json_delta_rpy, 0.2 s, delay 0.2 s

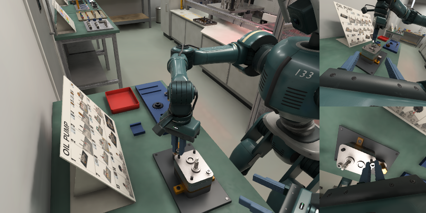R 496 9 122, 0 1 -100, 59 -81 0, 12. L 395 219 138, 45 -88 -13, -89 -45 -1, 75. Base. Camera 725 446 631, -29 -76 -57, -93 37 -2

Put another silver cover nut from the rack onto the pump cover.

{"right": {"position": {"x": 0.0, "y": 0.0, "z": -4.5}, "grip": 0.05}}
